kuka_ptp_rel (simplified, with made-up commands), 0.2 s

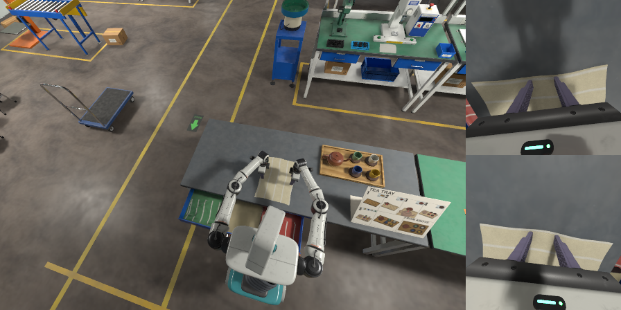R joints 89 8 -96 37 -84 84 -60, 631 -126 817, 0 5 -100, -100 1 0, 57. L joints 90 1 -104 30 -75 82 -63, 632 92 818, 0 -5 -100, 100 -1 0, 56. Torso joints 283. Base. Camera -78 20 2284, 48 20 -85, 26 -96 -8

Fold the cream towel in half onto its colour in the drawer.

R: PTP_REL {A1 -0.34, A2 -0.06, A3 -0.06, A4 -0.12, A5 -0.09, A6 -0.31, A7 -0.06}
L: PTP_REL {A1 -0.40, A2 -0.25, A3 -0.04, A4 -0.53, A5 -0.08, A6 -0.24, A7 -0.27}
